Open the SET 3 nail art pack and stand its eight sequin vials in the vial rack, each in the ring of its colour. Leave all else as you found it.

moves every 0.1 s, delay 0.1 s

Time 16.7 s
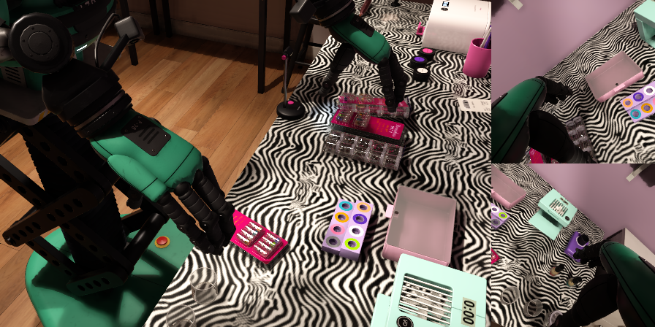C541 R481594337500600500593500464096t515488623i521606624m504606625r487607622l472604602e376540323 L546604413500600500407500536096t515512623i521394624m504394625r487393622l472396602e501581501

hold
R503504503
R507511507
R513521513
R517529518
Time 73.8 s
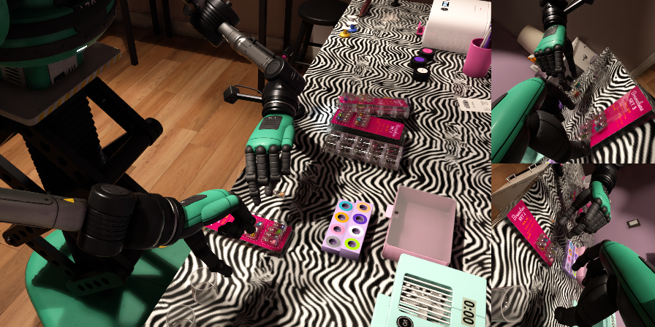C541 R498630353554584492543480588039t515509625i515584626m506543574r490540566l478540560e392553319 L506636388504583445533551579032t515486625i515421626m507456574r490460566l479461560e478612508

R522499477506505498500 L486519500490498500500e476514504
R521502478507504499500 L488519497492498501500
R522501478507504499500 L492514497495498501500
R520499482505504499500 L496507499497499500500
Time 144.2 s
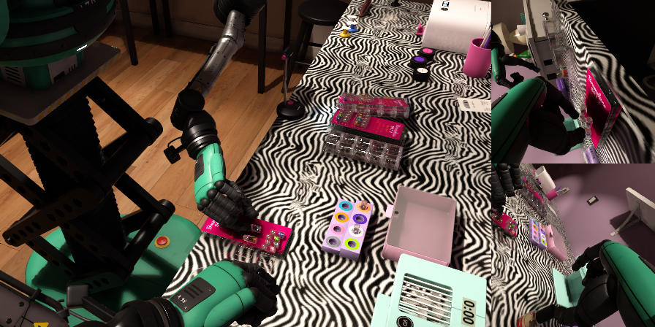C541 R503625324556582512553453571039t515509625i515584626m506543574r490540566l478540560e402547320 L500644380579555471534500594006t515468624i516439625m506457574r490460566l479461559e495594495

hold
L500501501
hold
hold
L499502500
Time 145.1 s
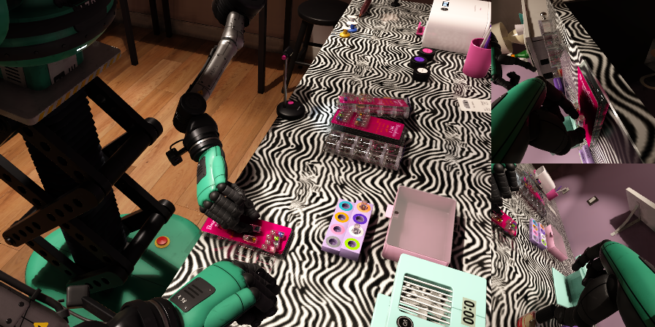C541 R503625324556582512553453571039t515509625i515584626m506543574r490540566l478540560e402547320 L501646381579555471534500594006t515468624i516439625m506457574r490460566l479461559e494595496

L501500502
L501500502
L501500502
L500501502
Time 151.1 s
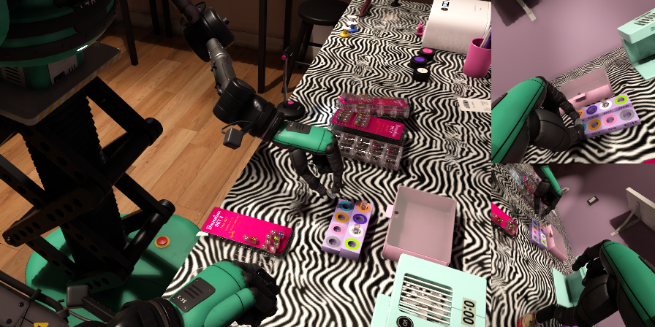C541 R503625324556582512553453571039t515509625i515584626m506543574r490540566l478540560e402547320 L536637393538589473410542513000t515464624i516442625m507456567r490458559l479460554e477613493

L512501504490487509500
L512501504490487509500
L510501503490487509500
L508502503490487509500
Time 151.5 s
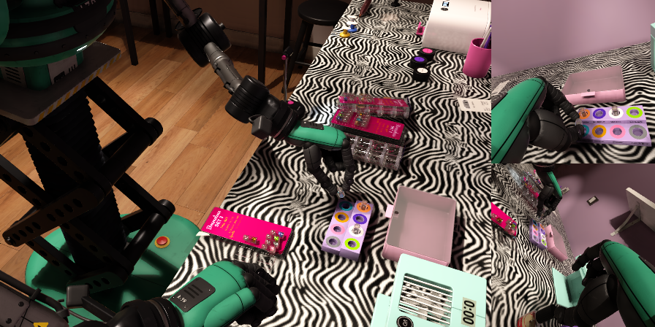C541 R503625324556582512553453571039t515509625i515584626m506543574r490540566l478540560e402547320 L541638394532589466405530490000t515464624i516442625m507456567r490458559l479460554e475615489

L506503502490487509500
L505503502490487509500e496500491
L504503502490487509500
L503503502490487509500e498500492
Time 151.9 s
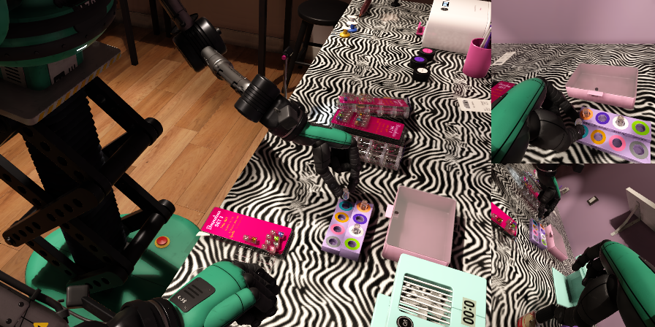C541 R503625324556582512553453571039t515509625i515584626m506543574r490540566l478540560e402547320 L543639395527587458406514468000t515464624i516442625m507456567r490458559l479460554e472615485

L501504501491488508500e502498496
L501503501493490506500
L500504500495494504500
L499506500
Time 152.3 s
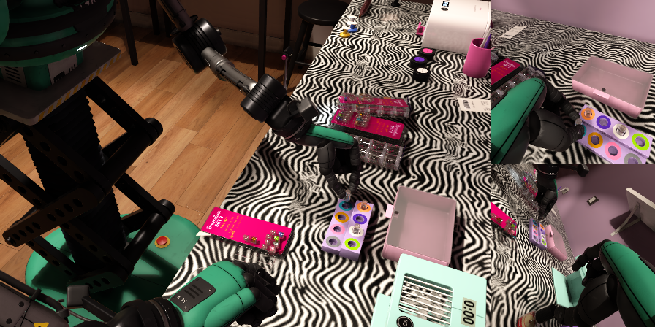C541 R503625324556582512553453571039t515509625i515584626m506543574r490540566l478540560e402547320 L544640395526584452412500453000t515464624i516442625m507456567r490458559l479460554e472615482

L499505500
L500502500500500500500
hold
hold
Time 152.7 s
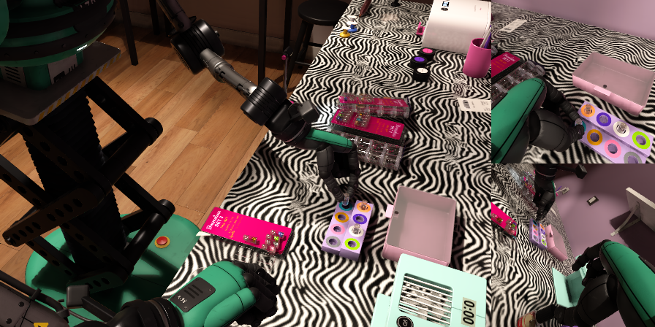C541 R503625324556582512553453571039t515509625i515584626m506543574r490540566l478540560e402547320 L543642395525584451412498452000t515464624i516442625m507456567r490458559l479460554e471615482

hold
L501500501
L501502501e503499502
L501503501
L501504500
L500504499
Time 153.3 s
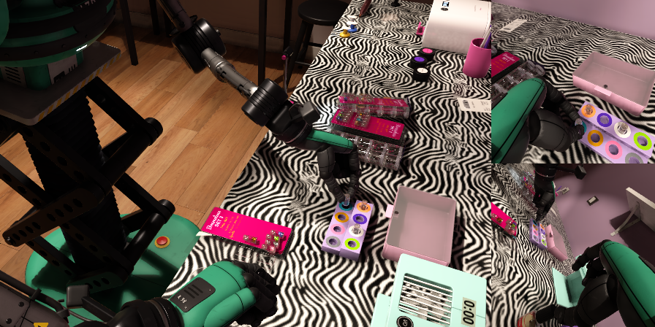C541 R503625324556582512553453571039t515509625i515584626m506543574r490540566l478540560e402547320 L544643395525584451412499452000t515464624i516442625m507456567r490458559l479460554e472615482

L499504499
L499503500
L500502501
L500501501
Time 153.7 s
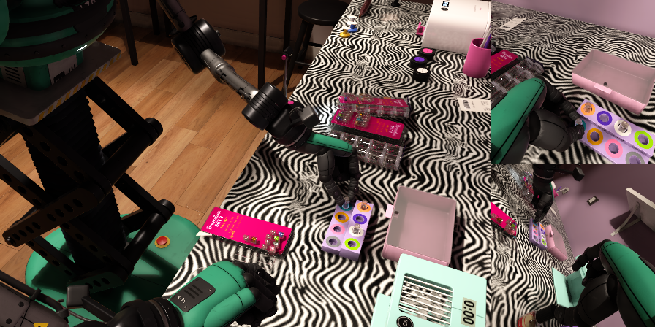C541 R503625324556582512553453571039t515509625i515584626m506543574r490540566l478540560e402547320 L544645395525584451412498452000t515464624i516442625m507456567r490458559l479460554e472615482

hold
L500500500
hold
Lt500497499i500502499r500500501l500500501
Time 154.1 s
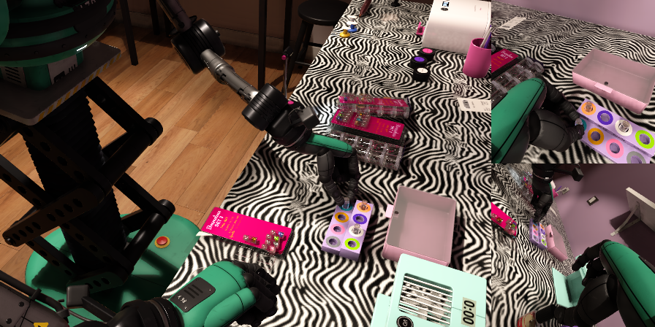C541 R503625324556582512553453571039t515509625i515584626m506543574r490540566l478540560e402547320 L544645395525584451412498452000t515464624i516442625m507456567r490458559l479460554e472615482

Lt500499500i500501500
Lt500501500i500499500r500500499l500500499
Lt500502500i500499500r500500499l500500499
Lt500502500i500498500
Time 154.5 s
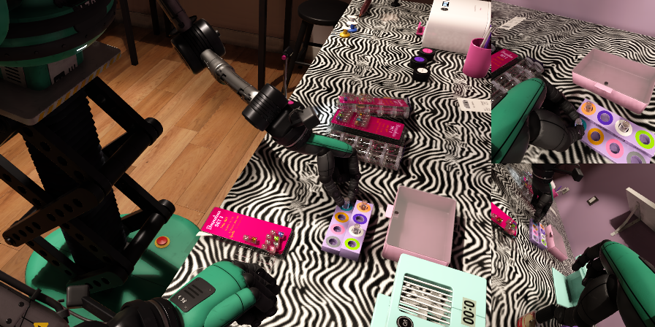C541 R503625324556582512553453571039t515509625i515584626m506543574r490540566l478540560e402547320 L544645395525584451412498452002t515465624i516441625m507456568r490459560l478460554e472615482

hold
Lt500502500m500500501r500500501l500500501
Lm500501503r500500502l500500503
Lm500500505
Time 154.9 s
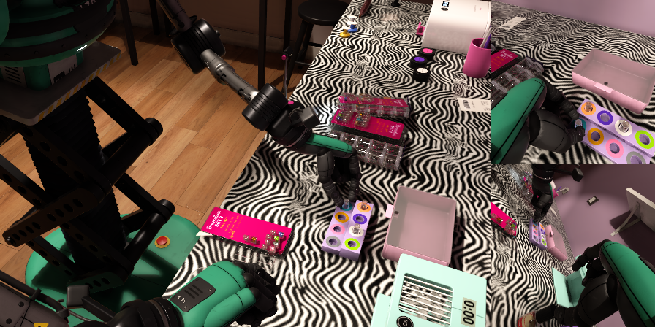C541 R503625324556582512553453571039t515509625i515584626m506543574r490540566l478540560e402547320 L544645395525584451412498452004t515467624i516439625m507456568r490459560l478460554e472615482

Lt500501500r500500502l500500503
Lr500500502
L500499500m499500502
L500497500i499499500r500500502l501500501
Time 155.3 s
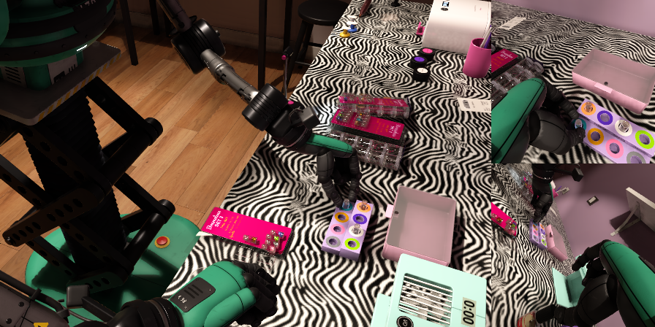C541 R503625324556582512553453571039t515509625i515584626m506543574r490540566l478540560e402547320 L544645395525584451412498452006t515468624i516439625m507456573r490459562l478460557e472615482

L500494500l501500501
L500491501r500500502
L500489501l500501501
L499486500502502499500r500501501
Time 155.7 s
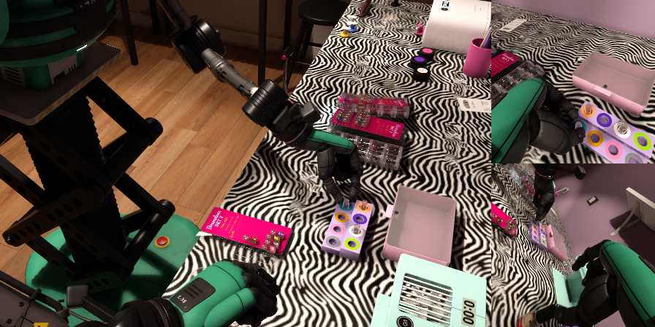C541 R503625324556582512553453571039t515509625i515584626m506543574r490540566l478540560e402547320 L544642395525584451412498452006t515468624i515438625m506456574r490459564l479460559e472615482

L498485499505505496500r500501501
L496489498507509493500
L495494497509512492500
L494496497510513491500
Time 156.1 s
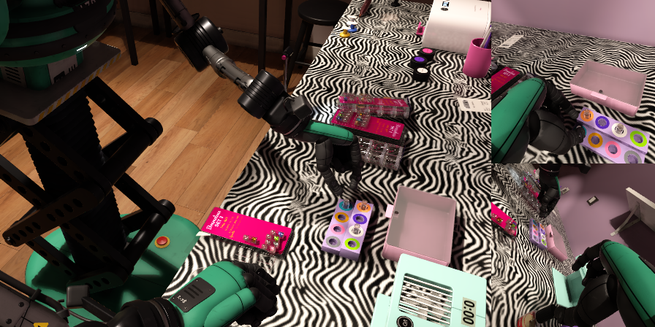C541 R503625324556582512553453571039t515509625i515584626m506543574r490540566l478540560e402547320 L542637394527586457408510463006t515468624i515438625m506456574r490460566l478461559e474614484

L493496496510513491500e508496509
L491497495510513491500
L489497495510513491500
L488497495510513491500
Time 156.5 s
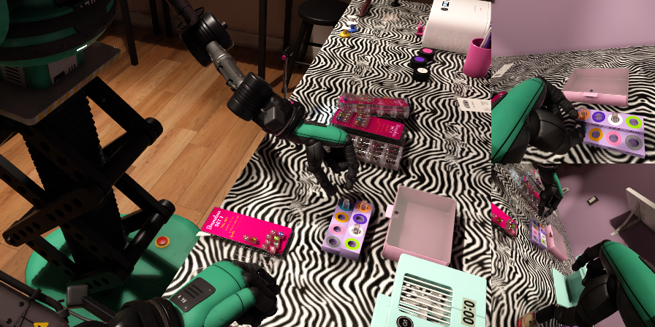C541 R503625324556582512553453571039t515509625i515584626m506543574r490540566l478540560e402547320 L539636393531588464405527484006t515468624i515438625m506456574r490460566l478461559e477613487

L487498495510513491500
L486498494510513491500
L486499494510513491500
L484500493510513491500
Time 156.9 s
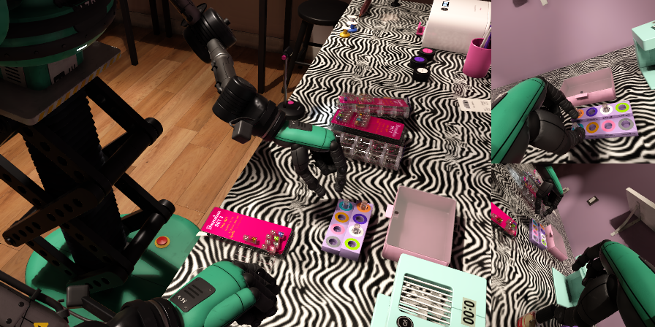C541 R503625324556582512553453571039t515509625i515584626m506543574r490540566l478540560e402547320 L534635390536589472408540507006t515468624i515438625m506456574r490460566l478461559e478612490

L484500494510513490500
L483500493510513490500
L483500492510513491500e507495503
L483500492510513491500
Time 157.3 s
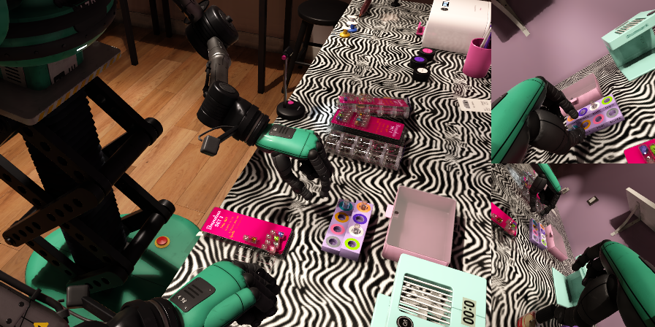C541 R503625324556582512553453571039t515509625i515584626m506543574r490540566l478540560e402547320 L528636388543587477417548527006t515468624i515438625m506456574r490460566l478461559e479612491

L483500493510513491500
L482501493510513491500
L482501493510513492500
L482501493510513491500
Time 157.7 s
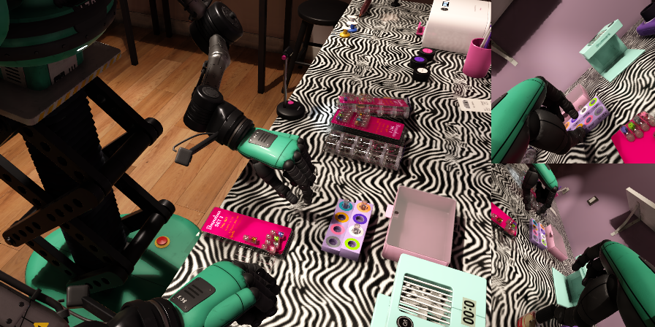C541 R503625324556582512553453571039t515509625i515584626m506543574r490540566l478540560e402547320 L520636384551584482433552552006t515468624i515438625m506456574r490460566l478461559e482609492

L482501493510513491500
L482502493510513491500
L483502493510513491500e507493498
L484502494510513491500
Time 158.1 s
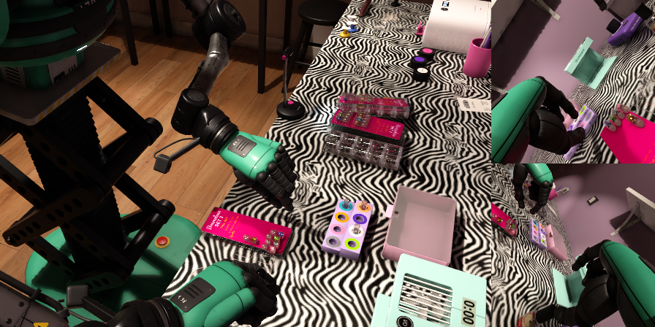C541 R503625324556582512553453571039t515509625i515584626m506543574r490540566l478540560e402547320 L514636381558580484449551569006t515468624i515438625m506456574r490460566l478461559e483608492

L485503494510513491500
L486503494510513491500
L486503495510513491500
L486503496510513491500
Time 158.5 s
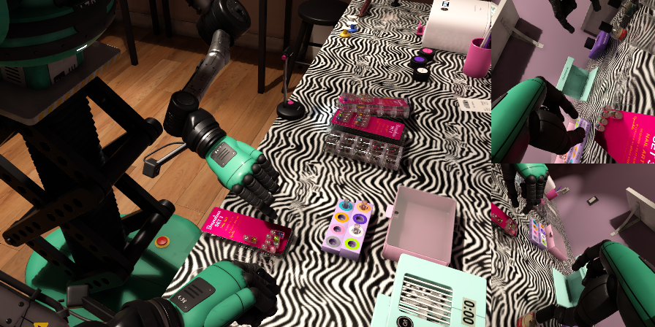C541 R503625324556582512553453571039t515509625i515584626m506543574r490540566l478540560e402547320 L507637378566573484473544586006t515468624i515438625m506456574r490460566l478461559e486605491

L486504496510513492500
L488504495510513492500e509490496
L489504495510513491500
L491505496510513491500
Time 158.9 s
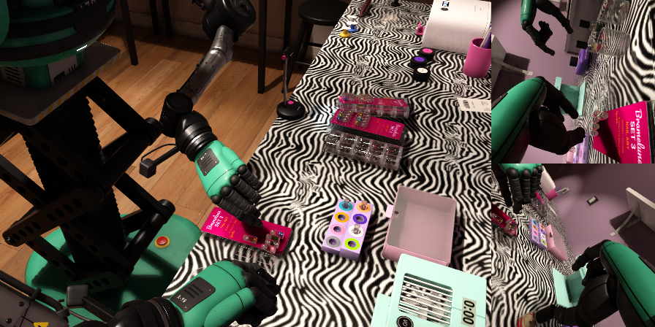C541 R503625324556582512553453571039t515509625i515584626m506543574r490540566l478540560e402547320 L503639377571568481492534594006t515468624i515438625m506456574r490460566l478461559e489602490

L492505497510513491500
L494505499510512491500
L495505499510512491500
L497506500510513491500
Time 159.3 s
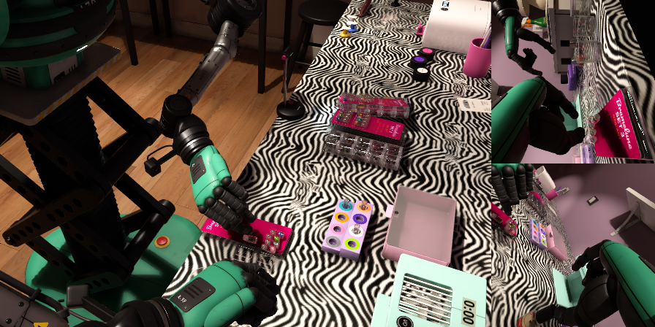C541 R503625324556582512553453571039t515509625i515584626m506543574r490540566l478540560e402547320 L500641375576561478513519597006t515468624i515438625m506456574r490460566l478461559e492598489

L498506500510513492500
L499505500509511493500e509484496
L499505500507508494500
L500505500504505497500
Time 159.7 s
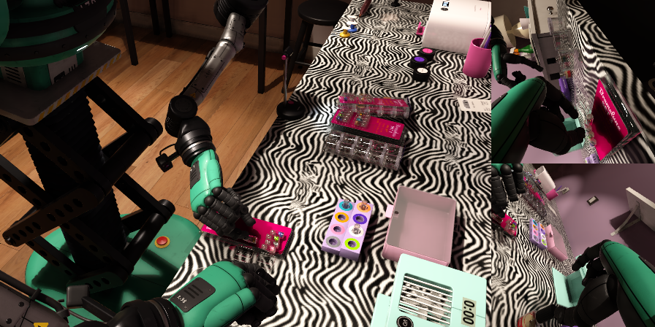C541 R503625324556582512553453571039t515509625i515584626m506543574r490540566l478540560e402547320 L499643375579555472531503595006t515468624i515438625m506456574r490460566l478461559e495593488

L500506500
hold
hold
hold
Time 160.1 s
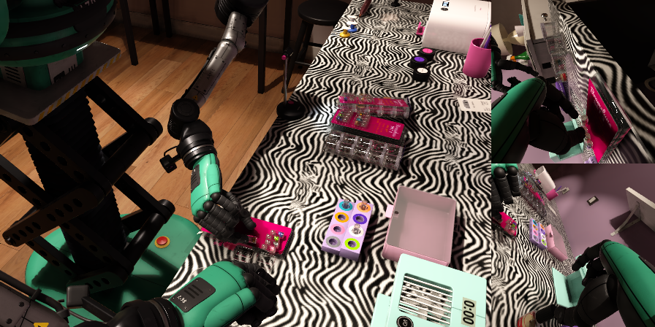C541 R503625324556582512553453571039t515509625i515584626m506543574r490540566l478540560e402547320 L499645375579555471534500594006t515468624i515438625m506456574r490460566l478461559e496592487

L499502500
L498505501
L499505501
L500504501
L500503502
